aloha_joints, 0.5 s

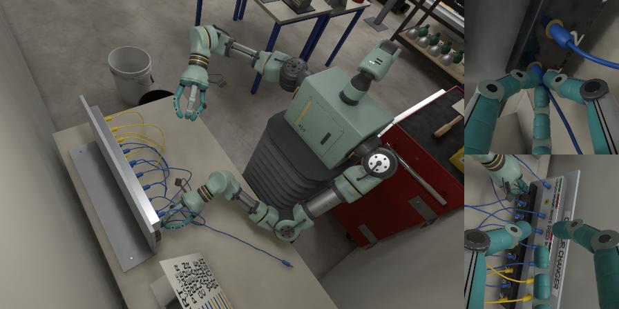R joints 68 66 -36 123 118 -81 80, 482 -228 361, 54 61 -58, 82 -23 52, 26, tips 0 -21 147, 19 11 146, -18 10 147. L joints 42 1 -61 86 4 -90 148, 649 -37 79, 92 3 -40, -20 -83 -53, 6, tips 0 11 147, 9 -6 146, -10 -5 147. Torso joints 361. Base. Camera 788 238 1018, -44 -35 -83, -81 55 20
[0.742, 0.020, -1.072, 1.497, 0.076, -1.570, 2.587, 0.04, 0.000, 0.011, 0.147, 0.009, -0.006, 0.146, -0.010, -0.005, 0.147, 1.179, 1.159, -0.630, 2.149, 2.062, -1.412, 1.398, 0.19, 0.000, -0.021, 0.147, 0.019, 0.011, 0.146, -0.018, 0.010, 0.147, 0.361, 0.000, 0.000, 0.000]

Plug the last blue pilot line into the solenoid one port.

[0.732, 0.024, -1.067, 1.516, 0.066, -1.580, 2.584, 0.00, 0.000, 0.004, 0.143, 0.002, -0.001, 0.142, -0.001, 0.000, 0.143, 1.180, 1.162, -0.629, 2.155, 2.062, -1.411, 1.401, 0.19, 0.000, -0.022, 0.147, 0.019, 0.011, 0.147, -0.018, 0.011, 0.147, 0.361, 0.000, 0.000, 0.000]
